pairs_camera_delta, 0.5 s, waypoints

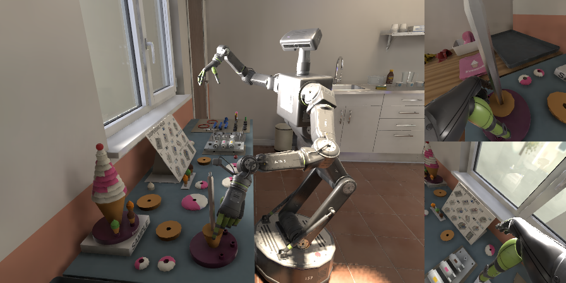R -15 -374 1593, 7 98 17, -98 10 -19, 96, tips 15 -12 123, 21 106 124, 4 106 125, -13 107 122, -28 104 102. L 16 276 834, -38 84 38, 16 -35 92, 67, tips 15 9 124, 15 -102 125, 6 -43 73, -10 -40 63, -22 -40 58. Base. Camera 648, -4 -94 -35

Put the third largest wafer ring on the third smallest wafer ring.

R: position x=+0 y=+0 z=+0 rotation rx=+0.0 ry=+0.0 rz=+0.1 thumb thumb_x=+0 thumb_y=+0 thumb_z=+0 index index_x=+0 index_y=+0 index_z=+0 middle middle_x=+0 middle_y=+0 middle_z=+0 ring ring_x=+0 ring_y=+0 ring_z=+0 little little_x=+0 little_y=+0 little_z=+0 | L: position x=+47 y=-47 z=+71 rotation rx=+0.1 ry=+0.1 rz=+0.0 grip=-1 thumb thumb_x=+0 thumb_y=+0 thumb_z=+0 index index_x=+0 index_y=+0 index_z=+0 middle middle_x=+0 middle_y=+0 middle_z=+1 ring ring_x=+0 ring_y=+0 ring_z=+3 little little_x=+1 little_y=+1 little_z=+1 | base forward=+0 left=+0 turn_left=+0.0
